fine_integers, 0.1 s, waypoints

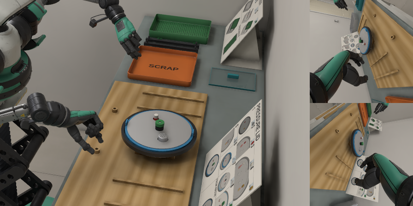R 459 -300 217, 63 -13 -76, 20 98 1, 24, tips 15 20 124, 15 74 126, 6 43 74, -10 40 66, -21 40 59. L 460 299 218, 63 13 -76, -20 98 0, 40, tips 15 -19 124, 24 -74 126, 6 -73 125, -10 -40 66, -22 -39 59. Base. Camera 781 -1453 1149, -11 83 -55, 98 17 6
45947,-29999,21729,2536,24299,-854,2404,1503,1956,12443,1542,7383,12558,620,4338,7396,-959,4045,6599,-2145,3956,5928,45982,29941,21773,-2483,24281,968,3955,1498,-1916,12443,2386,-7404,12573,620,-7339,12485,-982,-4044,6569,-2151,-3875,5949,0,0,0

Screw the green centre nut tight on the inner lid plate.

done
